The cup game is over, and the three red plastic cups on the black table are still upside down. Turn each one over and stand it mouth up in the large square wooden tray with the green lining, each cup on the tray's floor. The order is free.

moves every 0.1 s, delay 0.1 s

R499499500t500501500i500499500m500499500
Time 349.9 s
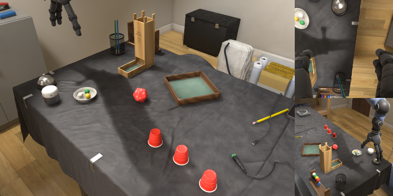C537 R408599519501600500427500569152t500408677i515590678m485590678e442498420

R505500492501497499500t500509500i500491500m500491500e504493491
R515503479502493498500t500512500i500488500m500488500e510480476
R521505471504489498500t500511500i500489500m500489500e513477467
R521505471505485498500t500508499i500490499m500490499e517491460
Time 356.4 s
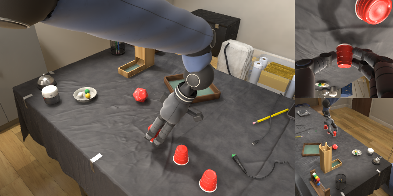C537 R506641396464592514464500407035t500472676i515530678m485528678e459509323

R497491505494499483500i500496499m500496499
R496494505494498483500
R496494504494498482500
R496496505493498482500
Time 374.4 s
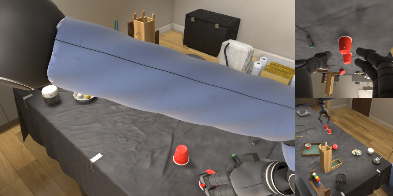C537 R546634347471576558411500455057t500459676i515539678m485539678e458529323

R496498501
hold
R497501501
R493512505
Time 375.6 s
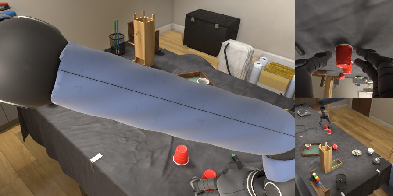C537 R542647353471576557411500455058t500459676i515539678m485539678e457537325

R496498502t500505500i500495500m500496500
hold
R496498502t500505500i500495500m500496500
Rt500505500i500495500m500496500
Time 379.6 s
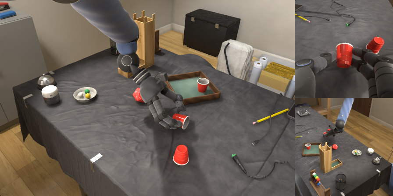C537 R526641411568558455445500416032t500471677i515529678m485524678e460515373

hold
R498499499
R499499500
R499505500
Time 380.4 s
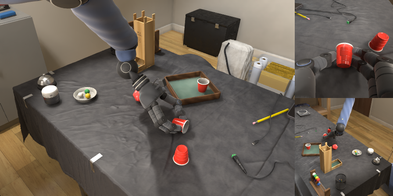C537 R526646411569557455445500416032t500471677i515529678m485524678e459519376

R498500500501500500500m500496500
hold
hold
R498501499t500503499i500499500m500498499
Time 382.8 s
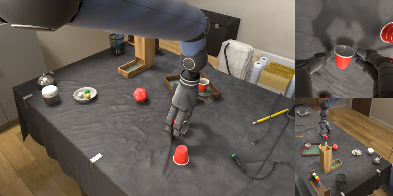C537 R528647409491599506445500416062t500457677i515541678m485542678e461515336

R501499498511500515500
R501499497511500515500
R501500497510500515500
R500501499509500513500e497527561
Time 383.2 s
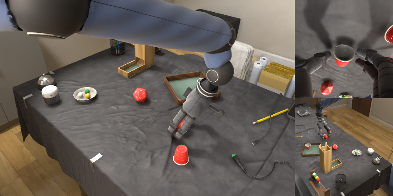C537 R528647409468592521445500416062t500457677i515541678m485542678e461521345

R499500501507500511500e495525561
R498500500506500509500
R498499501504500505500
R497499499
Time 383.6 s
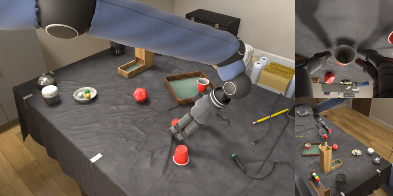C537 R529647409453583531445500417062t500457677i515541678m485542678e459530367

hold
Ri500500501
R496499500t500504500i500497501m500497500
R495499501t500505500i500495501m500495500
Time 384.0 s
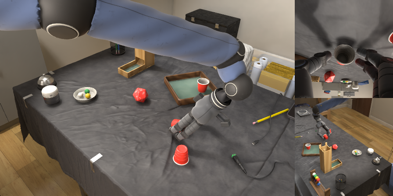C537 R529647409453583531445500417061t500458677i515541678m485541678e459530367

R493499501t500506500i500495500m500495500
Rt500506500i500494500m500495500
R495499500501500500500t500506500i500494500m500495500
Rt500506500m500495500
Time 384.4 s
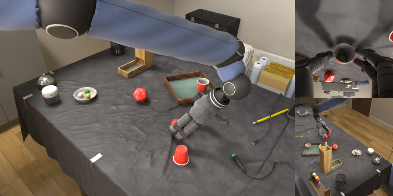C537 R528647409453583531445500417050t500464677i515537678m485536678e459530366

Rt500506500i500495500m500495500
Rt500506500i500494500m500495500
Rt500506500m500495500
Rt500506500i500494500m500495500
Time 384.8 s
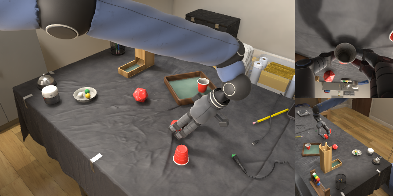C537 R528647409453583531445500417038t500471677i515533678m485530678e459530366

R497500500t500500499i500499500m500495500
Rt500503499i500498499m500499500
Rt500506498i500495499m500497499
Rt500508498i500494499
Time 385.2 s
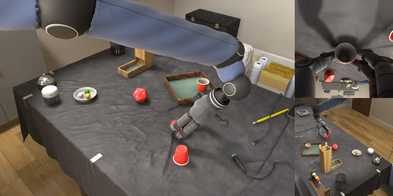C537 R528647409453583531445500417036t500472677i515532678m485528679e459530366

R497499500500500499500m500496499
R497494503497498495500
R498488507495496491500t500505499
R499483513493495488500
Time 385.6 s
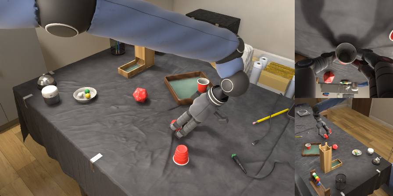C537 R528646410456586527447500415033t500474677i515532678m485528678e460528364

R499481518492494486500
R501481525492493485500
R503483531492494485500
R505485535492494485500e499483522
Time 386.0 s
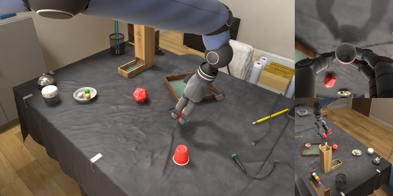C537 R529639419473595514455500411033t500474677i515531678m485527678e461516355

R506486537492494484500
R507487540493494484500
R507488542494494484500
R507490543494494484500
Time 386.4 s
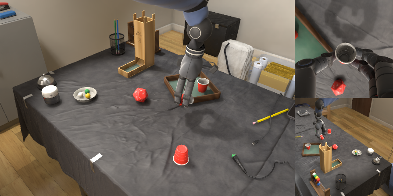C537 R534634438498600501464500407033t500474677i515531678m485527678e460507366

R507491544494494484500
R507493544495494483500
R507495543495493483500
R507497540495493483500
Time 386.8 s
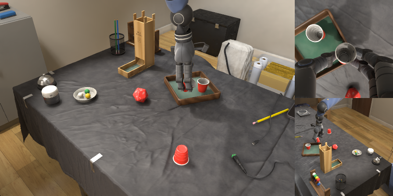C537 R538631455519598495472500404033t500474677i515531678m485527678e459505378

R506498538496494483500
R505500534497494483500e494517525
R504502530497494483500e495522520
R504505525497494482500
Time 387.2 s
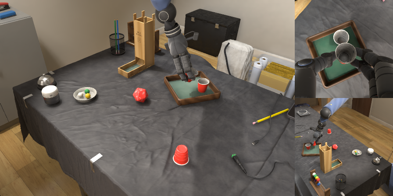C537 R542631471543590492482500402033t500474677i515531678m485527678e455506391

R502507521497493482500e496517515
R500508515498494482500e499520506
R499510509499494483500e500518502
R498507503499496489500e500513502
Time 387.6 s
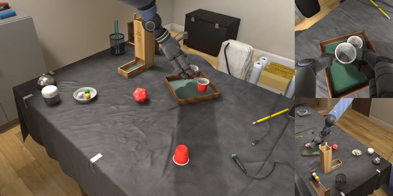C537 R544634480568574495493500400033t500474677i515531678m485527678e454513396

R498502500
Rt500503499i500496499m500498499
hold
hold
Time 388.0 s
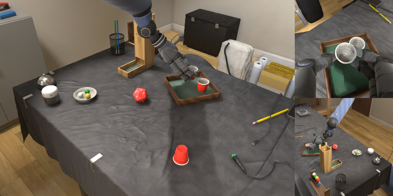C537 R544635481570571495494500400033t500474677i515531678m485527678e454514396

Rt500504499i500497499
hold
hold
R499498499
hold
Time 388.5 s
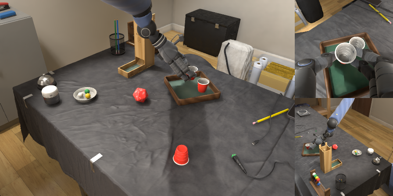C537 R544635481570571495494500400033t500473677i515531678m485527678e454514396

hold
R499498500
R499502500
R500511500
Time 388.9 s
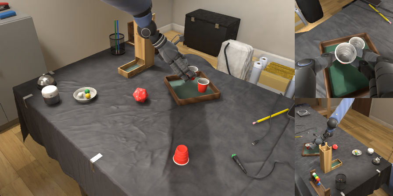C537 R544636480570571495494500400033t500473677i515531678m485527678e454515396

R501516500
R500515499
R499510499
R499506499
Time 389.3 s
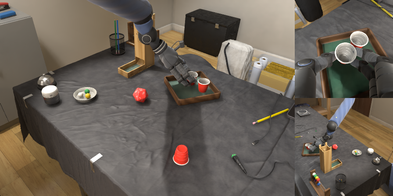C537 R545643480570571495494499400033t500473677i515532678m485527678e453519398

R498503500
R498501500
hold
hold
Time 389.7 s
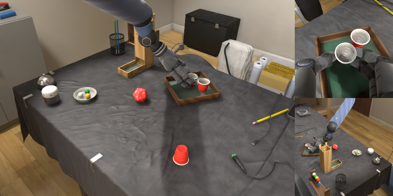C537 R545644480570571495494500400033t500473677i515531678m485527678e453521398

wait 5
R498498498t500502500i500498500m500499500
R498498497t500501500i500499500m500499500
Rt500499500i500501500m500501500
R499498499t500497500i500503500m500503500
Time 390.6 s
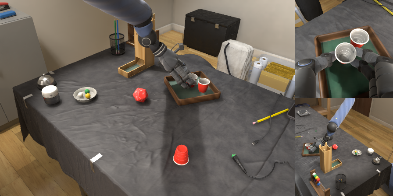C537 R544644480570571495494500400034t500473677i515532678m485527678e453520398

Rt500496500i500504500m500505500
R498496500t500491500i500507500m500508500
R494487499501501502500t500488499i500509500m500510500
R490476496501502505500t500491499i500505500
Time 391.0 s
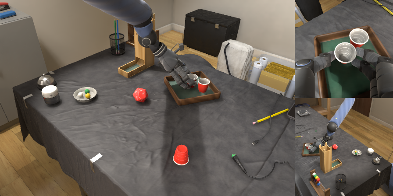C537 R544644480570571495494500400043t500468677i515536678m485532678e453520397

R487468490501505510500i500501500
R486466484502507515500
R487469476502508517500
R489474468502508517500
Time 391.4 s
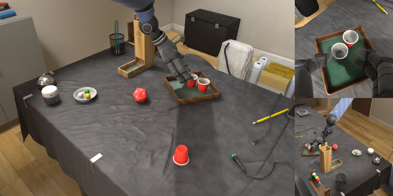C537 R539631474557582493486501401058t500459676i515540678m485540678e457510387

R490479461503508517500
R491482455503508517500
R492486451504508517500e506496463
R493490450504508516500e504496463
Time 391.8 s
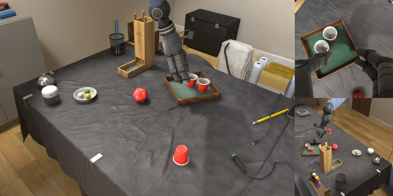C537 R534624456534594492474501403058t500459676i515540678m485540678e460505369

R495494449504507515500e504502463
R496497448504507515500e503508462
R497497447505507515500e501506465
R496502447505506514500
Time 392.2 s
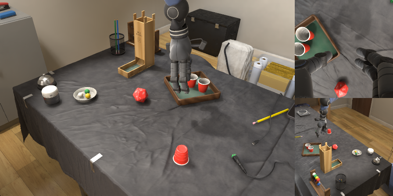C537 R532623434512599496464501407058t500459676i515540678m485540678e461505350

R498501448506507513500
R498503448506507514500
R498505447506507514500e499504478
R499506447507507513500e497503480
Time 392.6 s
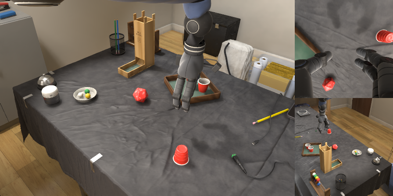C537 R531624414495600503456500410058t500459676i515540678m485540678e461508337

R499506448508507513500
R499509449509507514500e498513492
R499509453509507514500e501511503
R499509458509507514500
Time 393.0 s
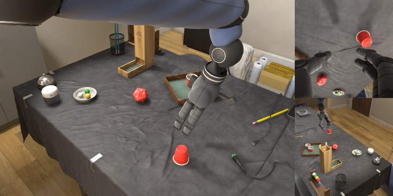C537 R531628391476596516446501416058t500459676i515540678m485540678e459510326

R498509465509508513500e505523524
R498508473510508512500e505525534
R498507481510507512500e505525543
R498505488509506511500
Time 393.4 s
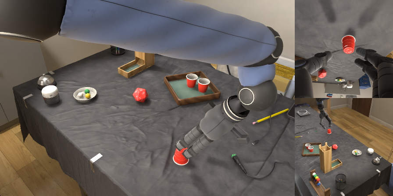C537 R531633376460585534436501423058t500459676i515540678m485540678e460516330

R497501494506504507500
R496499498503502503500
hold
R496498500
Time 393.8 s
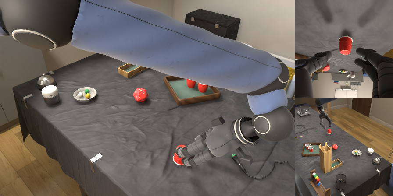C537 R531634372453576544431500427058t500459676i515540678m485540678e461522339

hold
R493508503e499510501
R488520506e498513493
R487523507
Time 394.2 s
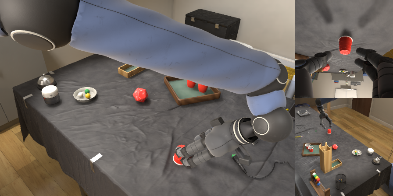C537 R530636373453576544431500427058t500459676i515540678m485540678e461522338

R489519506
R491514506
R492510504
R494505502
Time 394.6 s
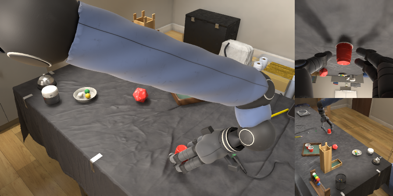C537 R526646376453576544431500427058t500459676i515540678m485540678e460527334

hold
hold
Rt500501500i500499500m500498500
Rt500505500i500495500m500495500
hold
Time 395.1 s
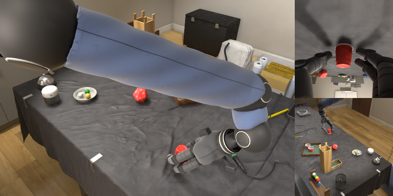C537 R526647376453577544431500427058t500459676i515539678m485540678e460528334

Rt500505500m500495500
Rt500505500i500495500m500495500
Rt500505500i500495500m500495500
Rt500505500m500495500
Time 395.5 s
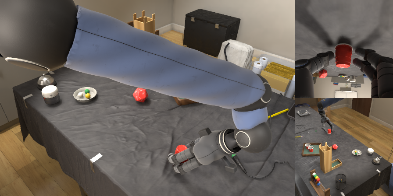C537 R526647376453577544431500427048t500465677i515537678m485534678e460528334

Rt500505500i500495500m500495500
Rt500505500i500495500m500495500
Rt500505500i500495500m500495500
Rt500499500i500495500m500499500
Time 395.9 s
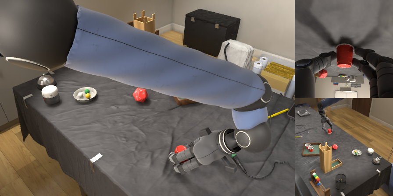C537 R526647376453577544431499427039t500471677i515536678m485528678e460528334

R497496502497499496500t500499500i500494500
R496490502493498492500
R495485502491497489500i500495500
R495483502489496487500i500495500
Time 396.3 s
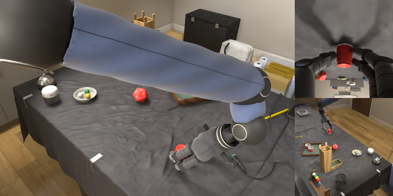C537 R526646377457581539432499426036t500470677i515531678m485528678e459524327

R495485503488496486500i500494500
R495487504488496485500t500504499i500498499m500497499
R495490504488496485500t500507498i500498499m500495499
R496491505488497486500
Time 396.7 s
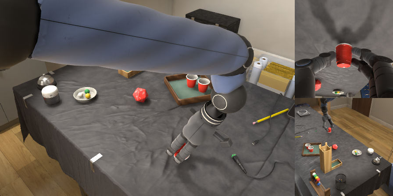C537 R524641377473594522437500422035t500470677i515528679m485527678e456515311

R495492505489497486500i500496499
R494493504489496485500
R494495504489496485500t500503499i500497499m500497499
R494496505489496485500
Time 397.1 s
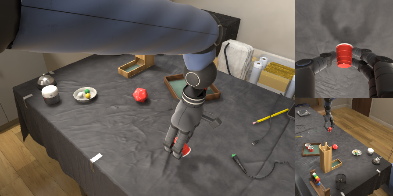C537 R523638379498600502442501418033t500472676i515529678m485526678e454509305

R494498504489496485500
R494499504490496485500
R494500504490497485500t500504499
R494500504490497484500e505498515
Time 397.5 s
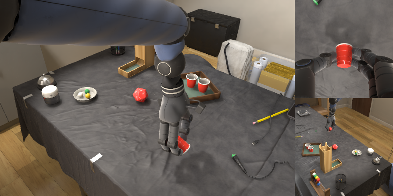C537 R522638380521597488447500415033t500471676i515528678m485526678e455509307

R494501503490496484500
R494502503490496484500t500505499i500497499
R494503503490496484500m500497499
R494504502491497484500
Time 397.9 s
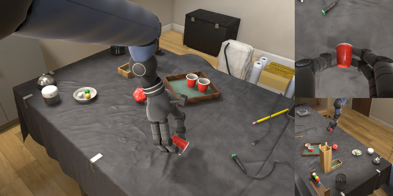C537 R521638381542588478452500412033t500472676i515528678m485526678e456508312

R494505501491497483500i500496499
R495505501491496483500
R496505502491496483500
R496505500492497483500
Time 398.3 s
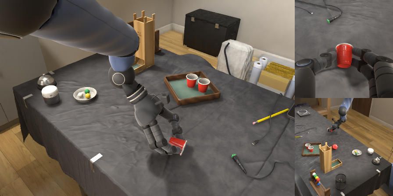C537 R520640382565569470458500409033t500472676i515528678m485526678e459512326

R496503500494498488500
hold
Rt500504499i500497499
R499499499t500503500m500498500
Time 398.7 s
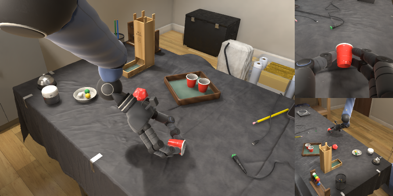C537 R519642382575558468460500408033t500472676i515528678m485526678e460515332

hold
R499503500t500503499i500498500
R499509500
R498511500500500499500e500507508
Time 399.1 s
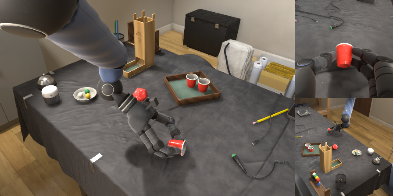C537 R520643382575558467460500408033t500472677i515529678m485526678e461517334

R498508500e501504506
R498503500
R498500500
hold
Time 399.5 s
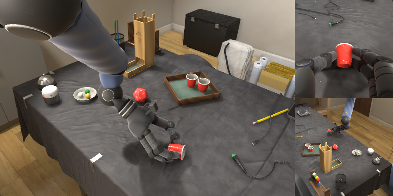C537 R520647382576557467460500408033t500472676i515529678m485526678e461517336

Rt500505499i500496499m500497499
Rt500504499
Rt500502500i500499500m500499500
R498499499t500499500i500501500m500501500
